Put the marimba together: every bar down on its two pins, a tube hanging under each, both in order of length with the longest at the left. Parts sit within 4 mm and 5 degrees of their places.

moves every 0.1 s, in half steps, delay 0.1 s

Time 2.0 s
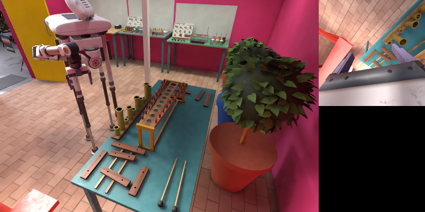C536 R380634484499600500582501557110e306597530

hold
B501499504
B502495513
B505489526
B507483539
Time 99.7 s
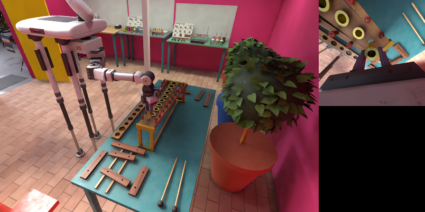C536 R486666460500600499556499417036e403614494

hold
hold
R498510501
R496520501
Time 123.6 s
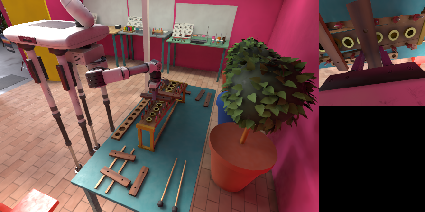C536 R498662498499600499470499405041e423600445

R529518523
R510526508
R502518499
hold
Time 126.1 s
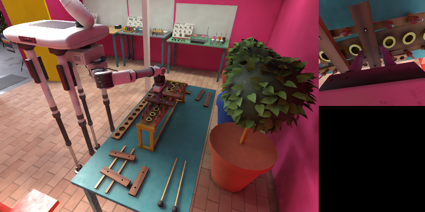C536 R502671502500600500464500407049e432603448

R469484440
R455490417500502500500
R443492397500502500500
R436492387498504501500
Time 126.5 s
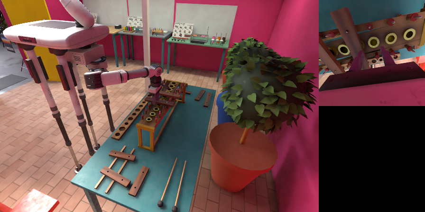C536 R495667489500600500463500407056e421602444

R435494381498504501500
R435496383500504500500e393518487
R435502381500504500500
R435510381500506500500
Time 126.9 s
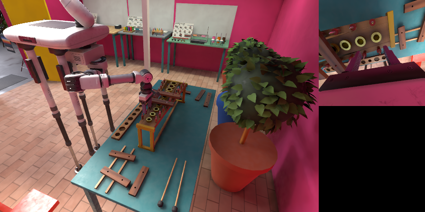C536 R481666465501600500460500408064e398604440

R435518383
R438528386498506501500
R439540388498506501500
R440552392
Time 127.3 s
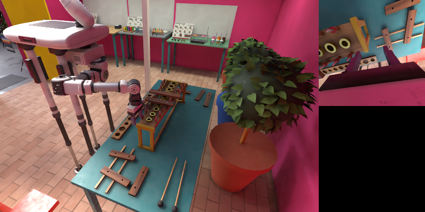C536 R468670441501600500457500410064e380609440

R443564395500504500500
R446574401498504501500
R450582408498504501500
R452588414498504501500
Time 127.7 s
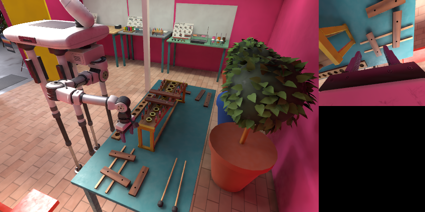C536 R456684419501600500454500411064e370617441

R455594417
R455598419500502500500
R458600420500502500500
R459592426
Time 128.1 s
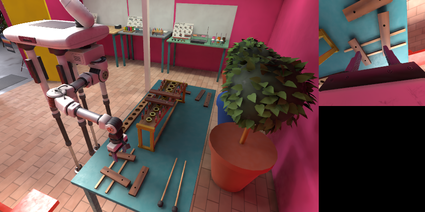C536 R446704402500600500453500412064e367627441

R466580437498502501500
R477564454
R489552476
R498534492
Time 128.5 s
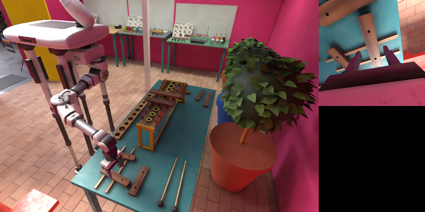C536 R439719390500600500452500412064e369637440

hold
hold
hold
R500500500
R499506502
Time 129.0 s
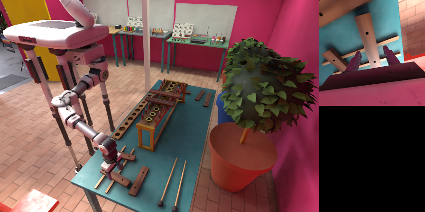C536 R439722390500600499452499412064e370639440

R494518510
R492530510499500498500
R493538506
R498536501e499524504
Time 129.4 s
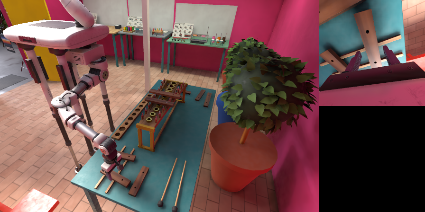C536 R438726391501600499452500412064e368640441

R500530500e503526503
R500520500e502512501
Re502504499
hold
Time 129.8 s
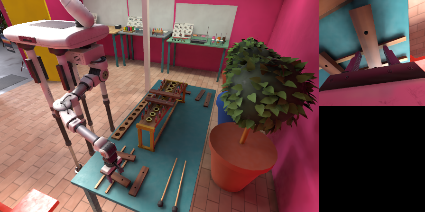C536 R438732391501600499452500412064e369645441

hold
R500500500500500500464
hold
hold
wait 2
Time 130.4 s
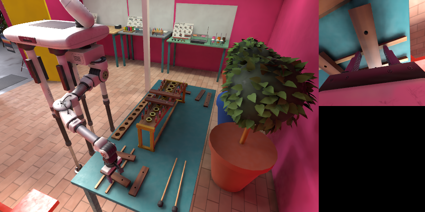C536 R438732391501600499452500412059e369645441

hold
hold
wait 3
R500480500
R503458503
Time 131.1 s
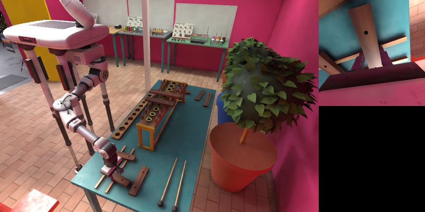C536 R438732391501600499452500412041e369645441

R510442516
R519436532
R532424551
R540410566500498500500
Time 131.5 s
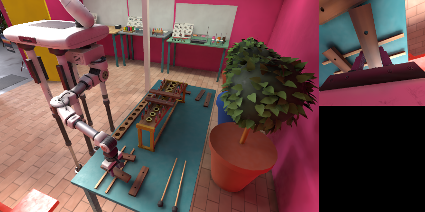C536 R440722395501600499452499412041e367639441

R545404575
R546402577502496501500
R546402577502496501500
R546402579e516452498
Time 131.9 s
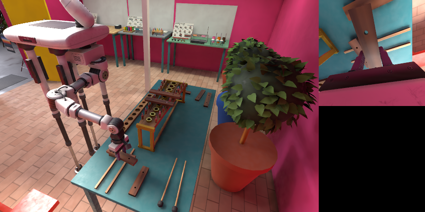C536 R449703409501600499453499412041e367628441

R549406582500496500500e520458497
R551410583e530456496
R553416587500496500500
R556422591502494501500
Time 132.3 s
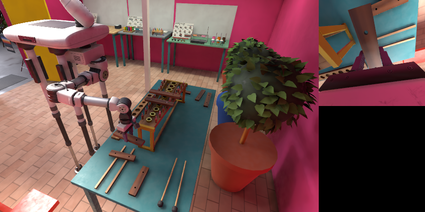C536 R459684426501600498455499411041e371618440

R559430596502494499500
R560438600502494499500
R564450605500494500500
R564462607501494502500
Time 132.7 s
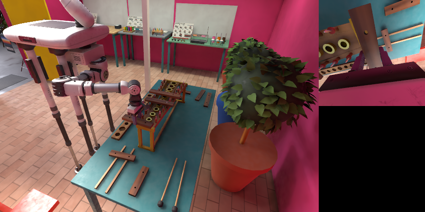C536 R471669445500600499459499409041e381609440

R565478611
R567488610502496499500
R567494610502496499500
R561496604500496500500
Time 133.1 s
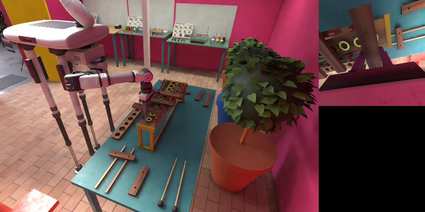C536 R485664468500600499462499408041e400603440

R550498586500496500500
R538502564
R523512537
R511520518
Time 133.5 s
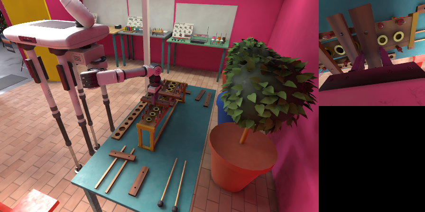C536 R496663486499600499464499407041e418601443

R504514507
hold
R500500500
hold
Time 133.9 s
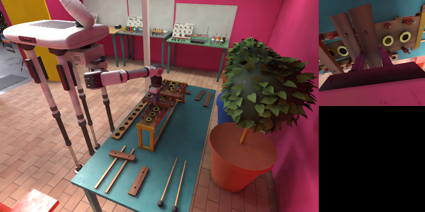C536 R497666488500600499464499407041e420601444

hold
R498508501499500498500
R498516501
R498520501499500498500
R498520501
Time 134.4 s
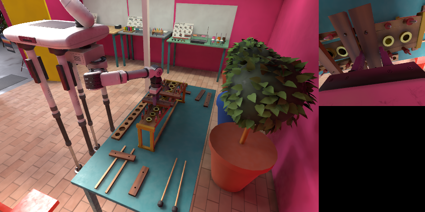C536 R497668488500600499464499407041e420602443

R498522501e500518494
R500524500
R500524500
R500524500
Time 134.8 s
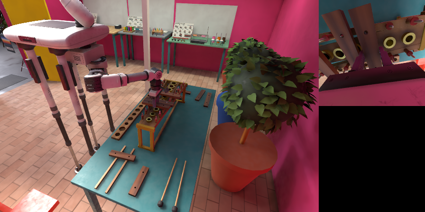C536 R497673488501600499464499407041e420605443

R500514500
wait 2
R500502500500500500515
R500502500500500500508
hold
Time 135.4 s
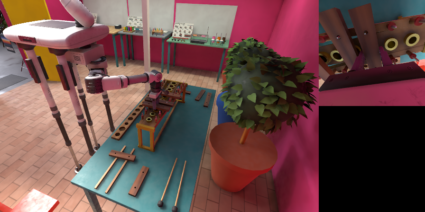C536 R497676489501600499464499407041e421607442

hold
hold
hold
R500498500
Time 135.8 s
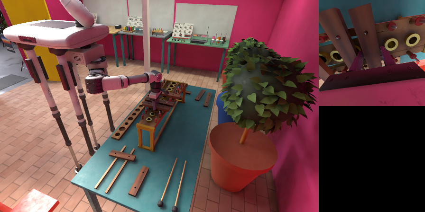C536 R497676489501600499464499407049e421607442

hold
R500490500
R500478500
R498466494500498500500
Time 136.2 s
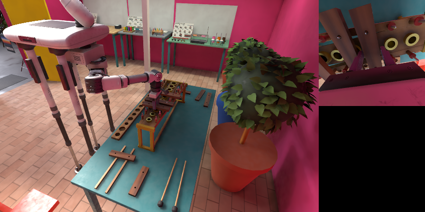C536 R497675489501600499464499407049e421606442

R498466486500496500500
R494474469500492500515
R488484447500484500500
R483490420500474500500
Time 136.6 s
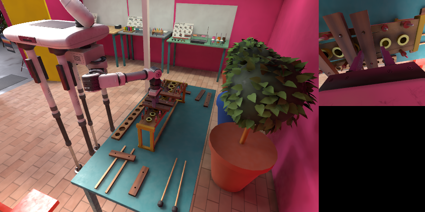C536 R496669484501600499468499405049e418604442

R479494398500462500500
R475496383500452500500
R471502377500444500500
R471512377500440500500
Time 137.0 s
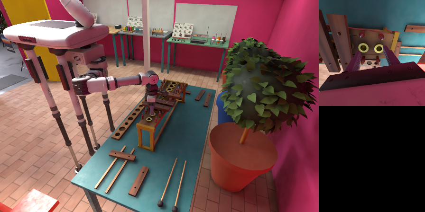C536 R491667463501600500497500400064e406607439

R474526379498436501500
R475542385498436501500
R476554388498438501500
R476566395498440501500
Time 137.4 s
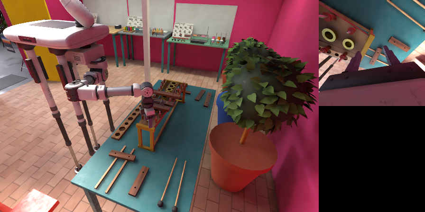C536 R485674438501600500540500409064e396615437

R477574400498444501500
R479582406498448501500
R482588410498454501500
R483590413498458501500
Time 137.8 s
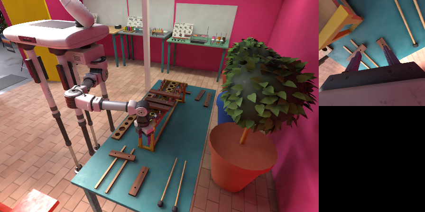C536 R480689418500600500572500431064e393625436

R483592415498460499500
R482594418499464498500
R482594418500468500500
R484586426498474501500
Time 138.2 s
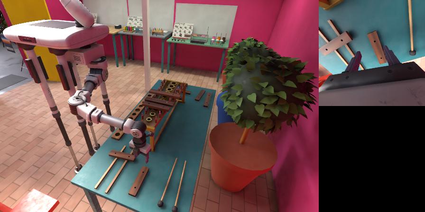C536 R476708400500600500588500453064e395635436

R489576437498480499500
R492560456498488499500
R498548478
R502532493
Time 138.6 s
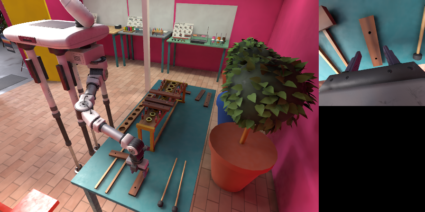C536 R473723388500600500593500464064e400643437

R502514499
hold
hold
hold
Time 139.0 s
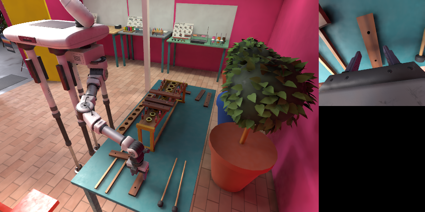C536 R474726388500600499593499464064e402645437

R501512498500498500500
R502526493
R503536495
R501536498
R500530500
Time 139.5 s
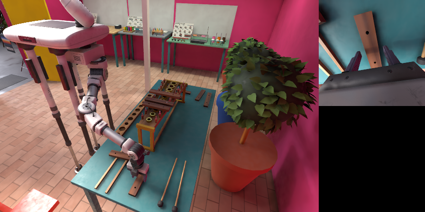C536 R474730387500600499594500465064e404648438

R500524500
hold
R500504500
hold
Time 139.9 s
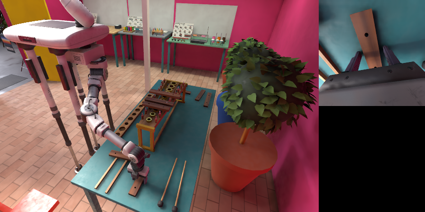C536 R474735387500600499594500465064e405650438

R499500498500500500464
hold
R500500500
hold
hold
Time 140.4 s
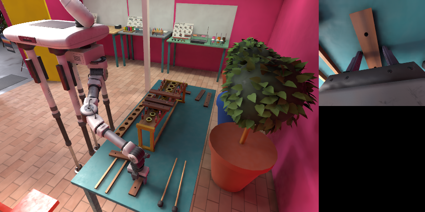C536 R474735387500600499594499465053e405650438

hold
hold
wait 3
R500480500
R501456502
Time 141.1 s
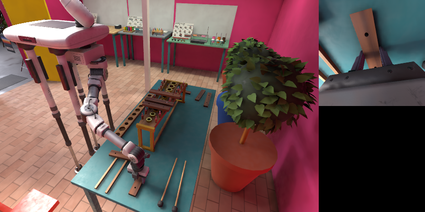C536 R474735387500600499594499465041e405650438

R504428514500504500500
R506410529500508500500e468456490
R508394539500512500500e468448490
R508384545500516500500e467444494
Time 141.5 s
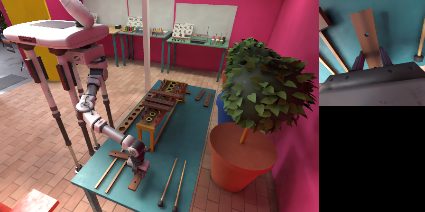C536 R475722390500600499593499462041e400644437

R509380549502520499500
R510380553502522499500
R512388561502528501500
R514390569501534502500
